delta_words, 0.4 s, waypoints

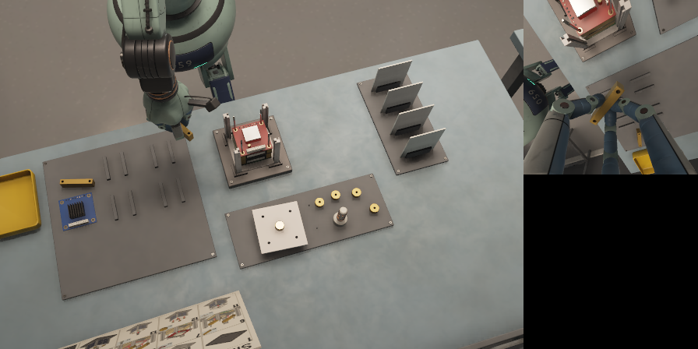R -174 996 554, 4 100 1, -63 4 -78, 7, tips 0 -18 146, 3 5 145, -10 5 143. Base. Camera 1136, 0 91 41, 100 0 0

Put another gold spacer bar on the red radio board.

R right 140 up 20 away 19 tipaway 3 cw 26 tipright 1 close 7t500510496i492490493m506497497 B500500500
